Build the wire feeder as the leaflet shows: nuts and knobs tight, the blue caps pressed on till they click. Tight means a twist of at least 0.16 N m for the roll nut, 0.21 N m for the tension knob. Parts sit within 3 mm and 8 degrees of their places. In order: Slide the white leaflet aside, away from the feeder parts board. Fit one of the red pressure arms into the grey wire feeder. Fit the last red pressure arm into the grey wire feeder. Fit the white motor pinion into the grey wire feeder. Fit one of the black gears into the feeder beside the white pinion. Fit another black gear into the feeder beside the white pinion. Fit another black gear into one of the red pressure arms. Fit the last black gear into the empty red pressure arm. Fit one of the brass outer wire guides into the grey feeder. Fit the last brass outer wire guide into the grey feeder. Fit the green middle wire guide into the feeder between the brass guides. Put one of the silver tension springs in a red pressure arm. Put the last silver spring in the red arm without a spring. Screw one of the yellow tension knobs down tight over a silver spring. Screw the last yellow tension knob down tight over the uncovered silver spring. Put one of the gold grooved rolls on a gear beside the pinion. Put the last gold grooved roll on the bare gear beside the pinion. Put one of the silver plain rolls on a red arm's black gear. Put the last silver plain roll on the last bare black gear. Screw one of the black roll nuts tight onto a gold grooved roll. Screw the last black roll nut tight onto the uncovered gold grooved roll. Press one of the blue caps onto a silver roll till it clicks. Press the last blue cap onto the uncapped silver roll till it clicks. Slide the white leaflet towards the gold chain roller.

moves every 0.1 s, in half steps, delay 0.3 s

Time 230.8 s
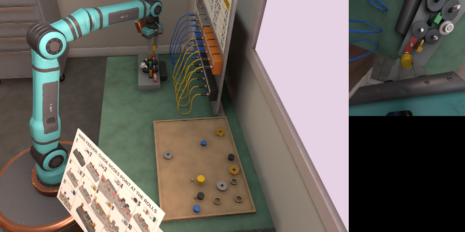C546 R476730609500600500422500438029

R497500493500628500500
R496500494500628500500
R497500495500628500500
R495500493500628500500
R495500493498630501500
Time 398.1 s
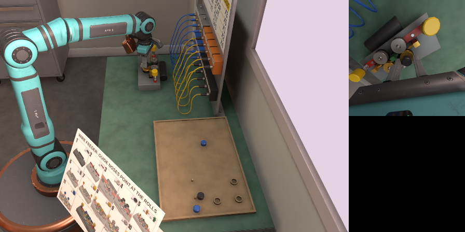C546 R469732573500600500473500404033

hold
hold
R499498498500524500500
R499498498500568500500
R499498498500608500500
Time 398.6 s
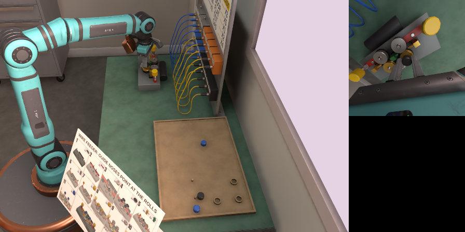C546 R469732573500600500473500404025

R499498498500630500500
R499498498502634499500
R500498497501634499500
R499498497501634498500
R499498497500634500500
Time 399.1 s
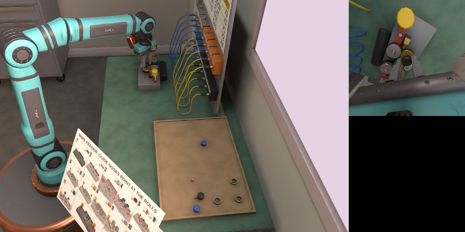C546 R469732573500600500421500439025

R498498498500636500500
R500498498500636500500
R499498498499636498500
R499498498499634498500
R500498497499634498500
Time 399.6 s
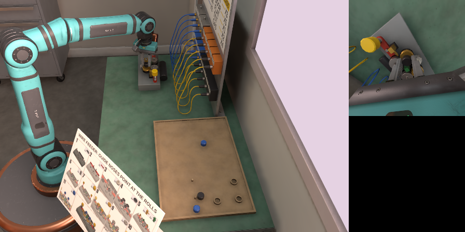C546 R469732573500600500407500536025

R500498497500634500500
R499498497500634500500
R499498498500634500500
R498498498500634500500
R500498498500636500500
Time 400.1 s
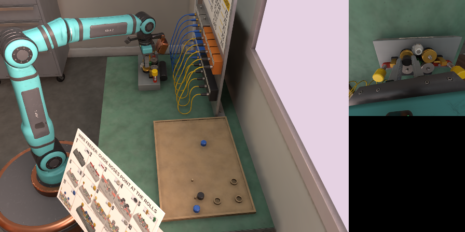C546 R469732573500600500484500599025

R499498498500636500500
R499496498500636500500
R500496497500634500500
R499496497500634500500
R499496497500634500500
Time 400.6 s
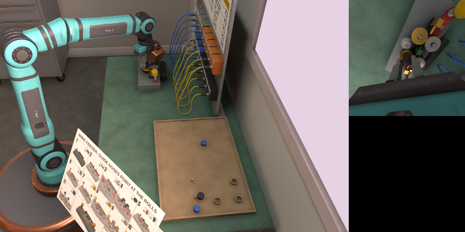C546 R469732573500600500577500564025

R498496498500634500500
R500496498500620500500
R500496498500596500500
R499496498500562500500
R499496498500532500500
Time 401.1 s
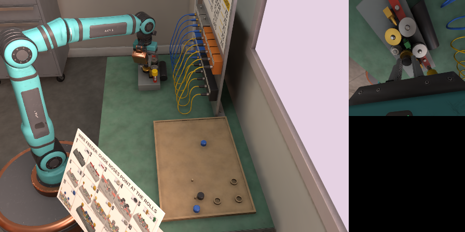C546 R469732573500600500595500468025

hold
hold
hold
hold
hold
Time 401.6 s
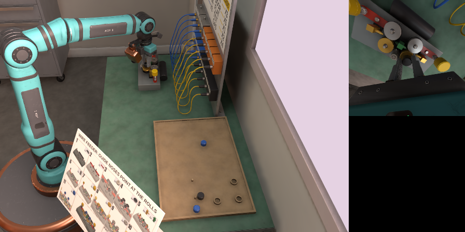C546 R469732573500600500577500436025

R500496497
R500494497
hold
hold
R500494497500500500510
R500494497500500500508
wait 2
R499498498500476500500
R499498498500432500500
R499498498500392500500
R497498499500374500500
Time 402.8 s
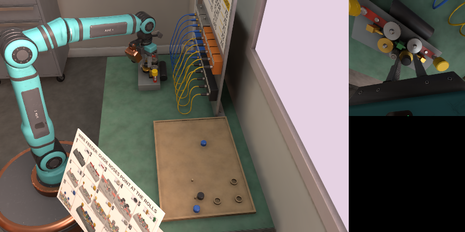C546 R470732573500600500577500436033

R497498499500368500500
R498498498500368498500
R498498498500368498500
R499498498500368498500
R498498499500368500500
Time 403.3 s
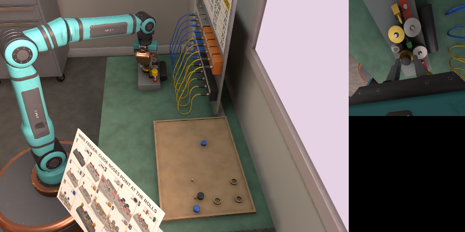C546 R470732573500600500600500503033

R498498499500368500500
R499496499500368500500
R499496498500368500500
R499496498500368500500
R498498498500368500500
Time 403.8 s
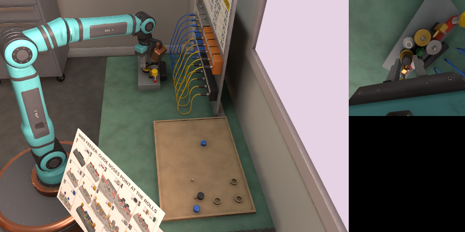C546 R469732573500600500550500587033

R498498498500368500500
R499498498502368501500
R498498499502368501500
R498498499500368500500
R499498498500368500500
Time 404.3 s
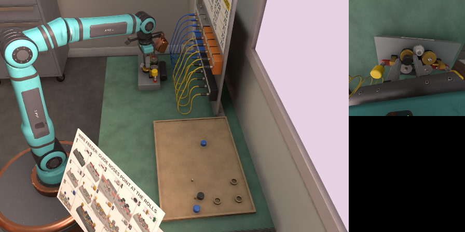C546 R469732573500600499453501588033

R499498498500368500500
R499498498500368500500
R498498498500368500500
R498496500500368500500
R498496499500368500500
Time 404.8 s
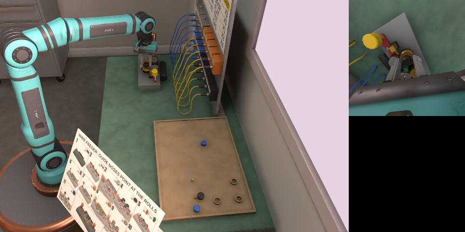C546 R469732573500600500400500506033

R500498500500368500500
R500498497500368500500
R499498498500382500500
R499498498500406500500
R498498499500440500500
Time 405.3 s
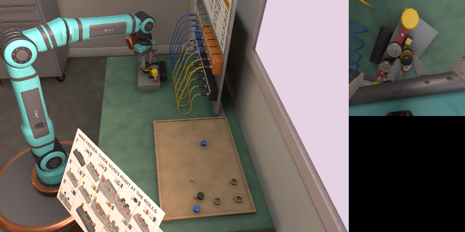C546 R469732573501600500442500419033

R498500498498470500500
hold
hold
hold
R500498498502500500467
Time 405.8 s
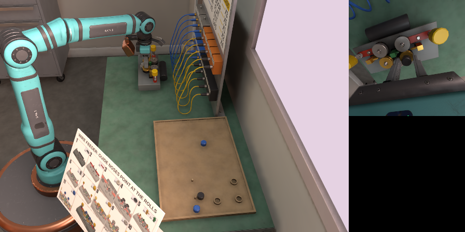C546 R469732572500600500503500400033

hold
hold
hold
R498498498500508500500
R498498498500544500500
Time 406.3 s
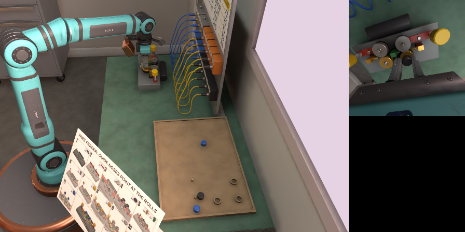C546 R469732573500600500504500400025

R498498498500586500500
R500498496500616500500
R499496496500626500500
R499496496500628500500
R499496498500628500500
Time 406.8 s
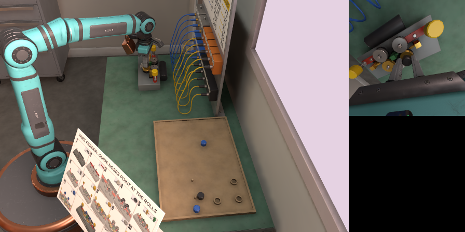C546 R469732573500600500473500404025

R500496497500628500500
R500496497500628500500
R499496497500628500500
R500496498500628500500
R500496498500628500500
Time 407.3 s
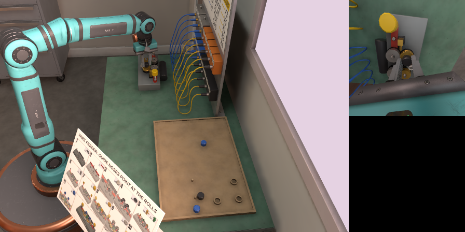C546 R469732573500600500405500469025

R500496498502628500500
R499496498502628499500
R501496497502626499500
R500496497500626500500
R500496497500628500500
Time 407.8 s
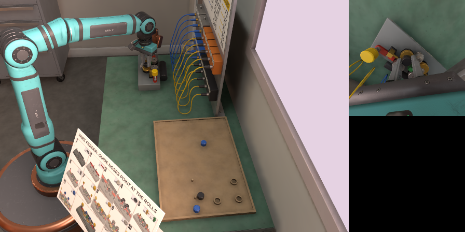C546 R469732573500600500421500562025

R501496498500628500500
R500496498500628500500
R500496496500628500500
R501496496500628498500
R500496496499628498500
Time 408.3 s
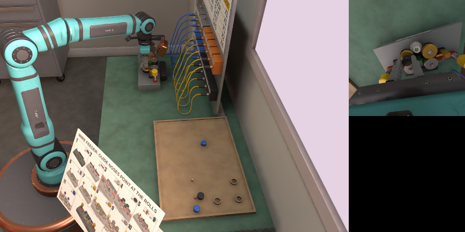C546 R469732573500600500507500600025

R501496497500628500500
R500496497500628500500
R501496496500626500500
R500496496500614500500
R501496496500602500500
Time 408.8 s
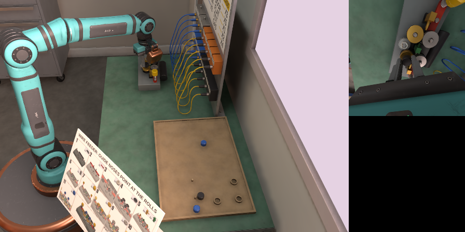C546 R469732573500600500587500550025

R500496498500582500500
R500496498500564500500
R500496500500538500500
R500496500500520500500
hold
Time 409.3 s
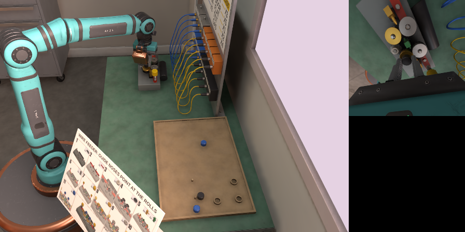C546 R469732573500600500597500474025

hold
hold
R501496497499500498510
R501496497499500498508
hold
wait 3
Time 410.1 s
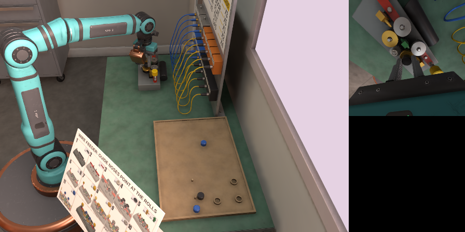C546 R469732573500600500593500463025

hold
hold
R497488499
R497470499
R501452491
R504440479
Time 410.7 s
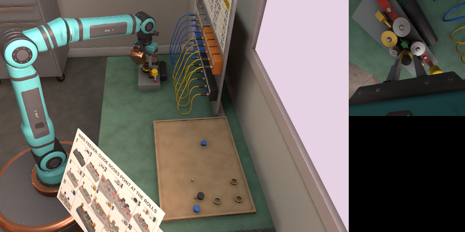C546 R470732572500600500593500463033

R515446451500496500505
R525462419501488502500
R537484391500478500500
R541496380500468500500
R539504377500460500500
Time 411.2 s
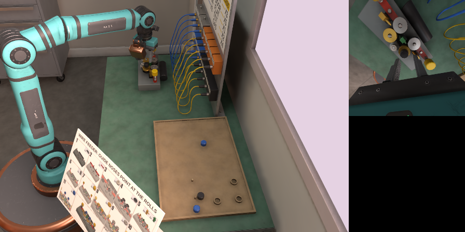C546 R470723569501600500593499463038

R537506380500456500500
R539508382500454498500
R538506382498454498500
R538508381498454498500
R539508382498454500500
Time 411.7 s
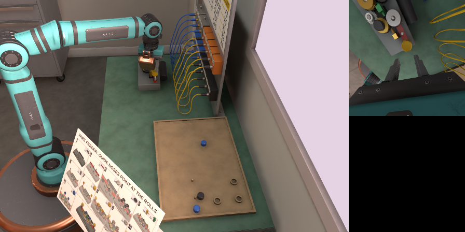C546 R479722545500600501599501487038

R537508382498454500500
R538508382498452498500
R538508383498452498500
R539508382499454498500
R539508382498454499500
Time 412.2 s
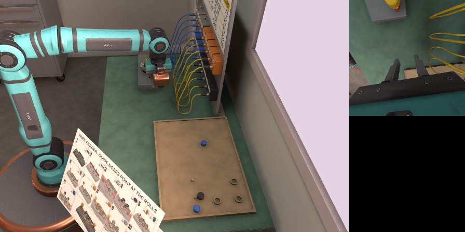C546 R488724519499600501598500522038

R537506383498454499500
R537506383498454499500
R537506384498454499500
R538508383498454499500
R539508382498452499500
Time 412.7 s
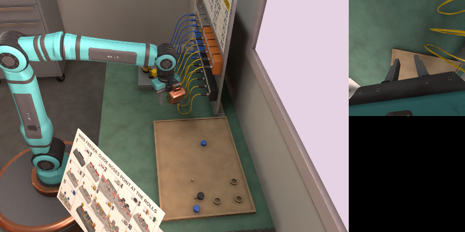C546 R497726493500600501584500555038

R538506383499452499500
R540506384497454500500
R537506385497454500500
R538508384497454499500
R537506384499454498500
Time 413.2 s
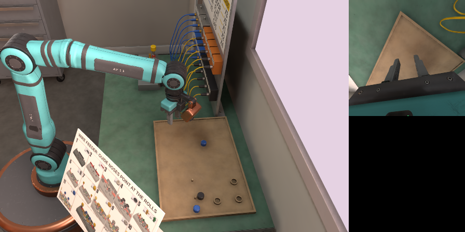C546 R505727467500600501559499580038

R538506384499454498500
R536506384499454498500
R536506386498454501500
R537506386498454500500
R539506386498454500500
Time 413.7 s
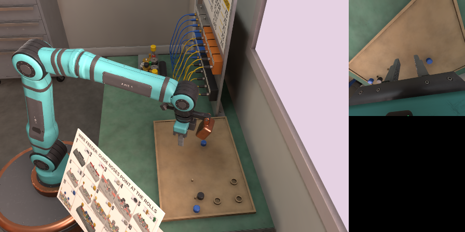C546 R514729442500600501528499596038

R538506383500456498500
R539508380500460498500
R536514386498468500500
R532522397498478500500
R523528423498486500500
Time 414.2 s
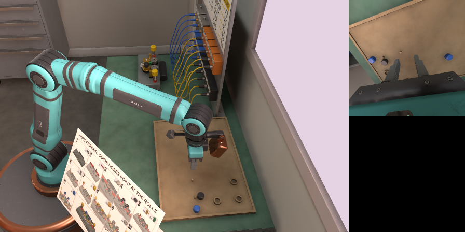C546 R523731416500600501493499600038

R513532452
R506526477
R502514492
hold
hold
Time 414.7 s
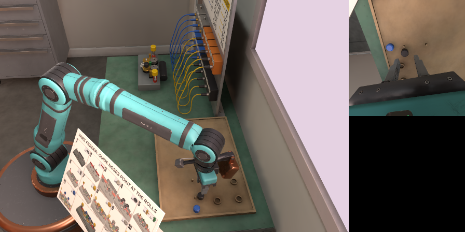C546 R530737395500600501476499597038

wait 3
R495498503
hold
hold
R498496501
hold
hold
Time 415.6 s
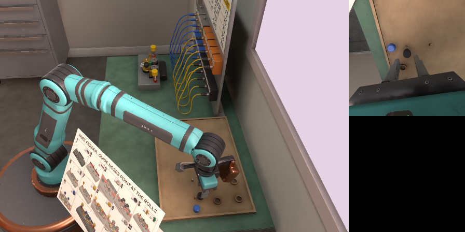C546 R530739395500600500476500597038

R496512501
R493530502
R493542502
R496542501
R498532501
R498524501
R498512501
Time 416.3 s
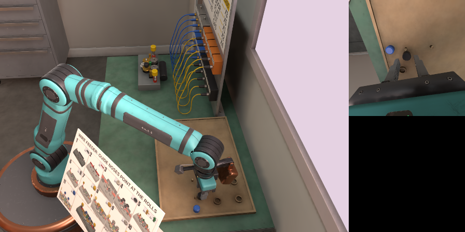C546 R530744395500600500476500597038

hold
hold
R498498501500500500462
hold
hold
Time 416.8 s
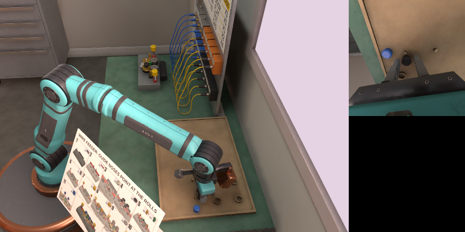C546 R530749395500600500476500597038

hold
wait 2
R498480501
R495460505
R483444525500498500500
R468440552500494500500
